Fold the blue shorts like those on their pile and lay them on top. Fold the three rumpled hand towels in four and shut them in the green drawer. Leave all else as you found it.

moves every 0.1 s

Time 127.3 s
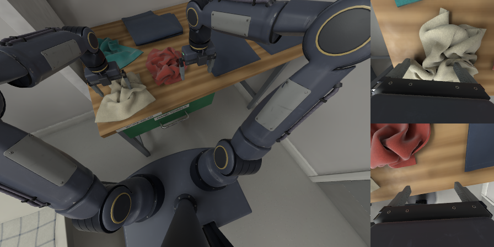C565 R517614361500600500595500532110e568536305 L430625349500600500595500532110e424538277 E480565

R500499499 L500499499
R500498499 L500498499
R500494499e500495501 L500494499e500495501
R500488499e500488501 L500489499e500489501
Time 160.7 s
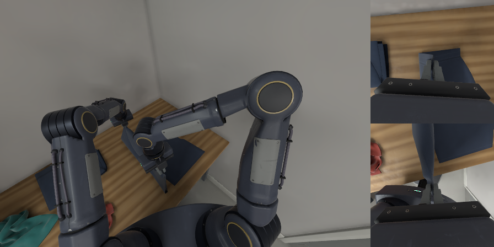C548 R481638309505600493581500559006e548545310 L412665395480594528581500559006e431569311 E488548

R509500509499499501500 L501501500
R514501514499499502500 L502502501500499500500
R517502518499498502500 L503503502
R518504520499498502500 L504504503501499500500
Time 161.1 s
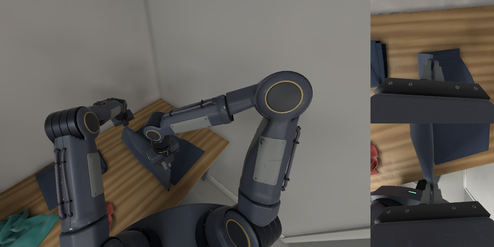C548 R487638316503600492579502561006e553545310 L413666396480594527580500560006e432570312 E488548

R518505520499498502500 L504505503
R518507518499498502500 L504505503500499501500
R518508518498498502500 L504505503500499501500
R517510518498498502500 L505506504500499501500
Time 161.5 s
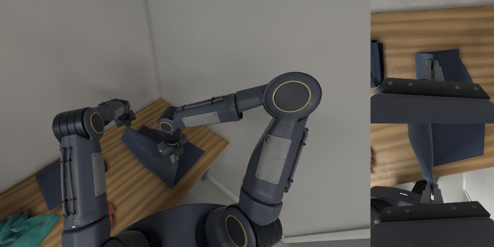C548 R493641323501599490578506563006e560547311 L414668397479594527579500561006e433573314 E488548

R516512517499499502500 L504507504
R515515517499498502500 L504507505500500502500
R515516516498498502500 L504507504500499502500
R514516516498498502500 L505507504500499502500
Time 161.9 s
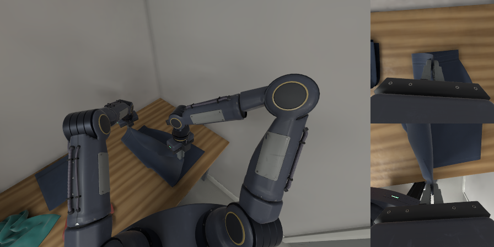C548 R500647331498599487576510564006e564550314 L416672399477593527579502561006e436576316 E488548

R514516516499498502500 L505507504
R514517515499498502500 L505508505500500501500
R515517515 L505508505500499501500
R514517516499499501500e509515513 L505508505500499502500
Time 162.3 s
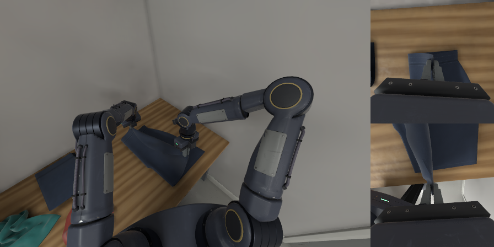C548 R505655338496599485574513566006e567554318 L418675402475593526578504562006e438580319 E488548

R514518515498498502500 L504508505
R514520515498498502500 L504509505500500502500
R513519514499499502500 L504508504
R513520514499499501500 L505508504500500501500
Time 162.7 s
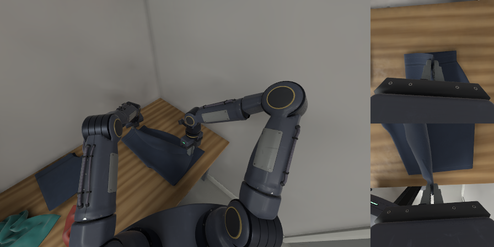C548 R512664345493598482572518567006e571561323 L420680404472593526578506563006e441585321 E488548

R512519514499498501500 L505508504500499501500
R511519514499498502500 L505509504
R511519514498499502500 L505510504499499501500
R511520513498499502500 L504509504
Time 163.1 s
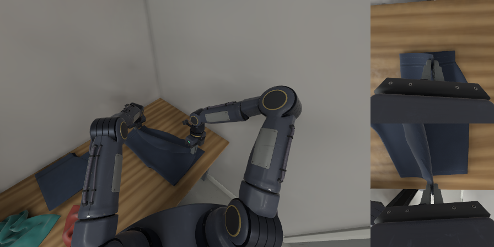C548 R517672351491597479570521569006e573567327 L422684406471593524577508564006e443590323 E488548

R511521512 L504510504499500502500
R511521512499499502500 L504510504
R511521512498498502500 L505510504500499501500
R510522512 L504509503500499501500
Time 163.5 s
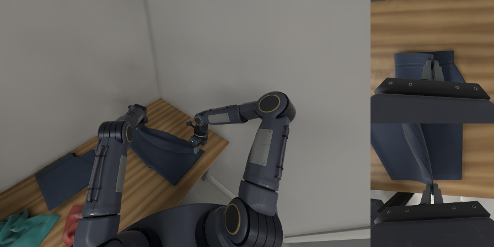C548 R521682356489596476567525570006e576575331 L424688408469592523576509564006e445596325 E488548

R509522511499499501500 L503510503
R509523510 L503511504
R509522509 L503511504
R507519507 L502509503500500500500
